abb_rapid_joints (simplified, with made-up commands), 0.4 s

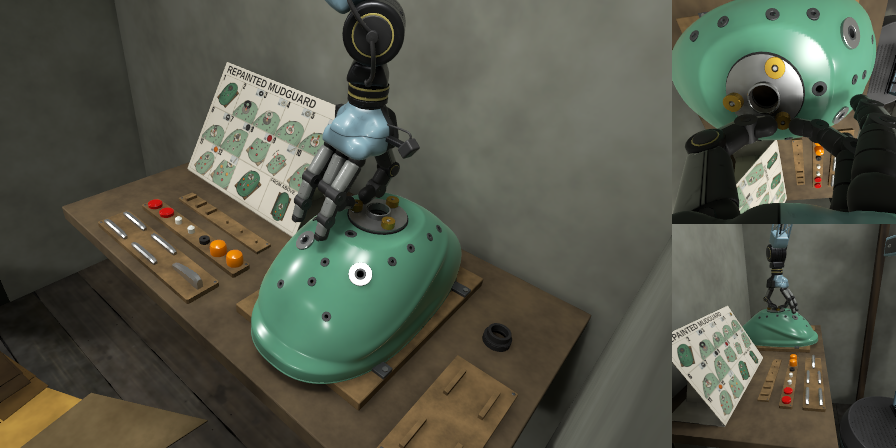R joints -19 61 -36 105 62 36 133, 687 -94 211, 0 0 -100, -99 17 0, 13, tips 0 -20 158, 30 95 176, 0 16 160, -30 95 176. Torso joints 762. Base. Camera 148 -490 626, 64 52 -57, 66 -74 7
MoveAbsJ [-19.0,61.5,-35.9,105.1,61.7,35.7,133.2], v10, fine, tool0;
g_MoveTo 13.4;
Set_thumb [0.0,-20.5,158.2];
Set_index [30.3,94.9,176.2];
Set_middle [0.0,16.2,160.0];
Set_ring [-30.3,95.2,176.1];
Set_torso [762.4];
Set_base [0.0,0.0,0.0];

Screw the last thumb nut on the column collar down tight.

MoveAbsJ [-16.6,60.2,-32.6,105.2,58.2,33.2,118.7], v40, fine, tool0;
g_MoveTo 18.5;
Set_thumb [0.0,-23.0,158.1];
Set_index [30.3,94.8,176.2];
Set_middle [0.0,19.5,159.8];
Set_ring [-30.3,94.8,176.3];
